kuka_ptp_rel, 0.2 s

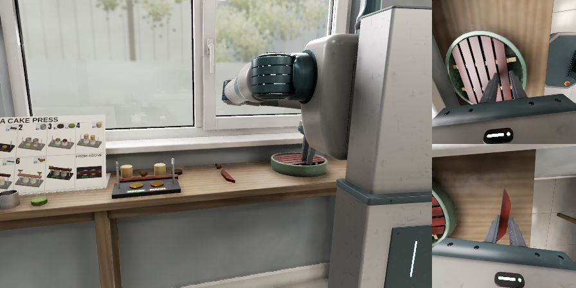R joints 73 58 -78 106 -100 90 -127, 574 -367 77, 0 0 -100, -10 -99 0, 24. L joints 83 6 -97 105 74 -87 20, 507 -80 60, 13 3 -99, -98 -16 -13, 31. Torso joints 656. Base. Camera -671 491 401, 97 -14 -21, -14 -99 0

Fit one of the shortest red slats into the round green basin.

R: PTP_REL {A1 0.34, A2 -0.04, A3 0.23, A4 0.32, A5 0.38, A6 0.50, A7 1.07}
R: GRIP(0.0)
L: PTP_REL {A1 0.33, A2 -0.06, A3 0.27, A4 0.26, A5 0.36, A6 -0.29, A7 0.22}
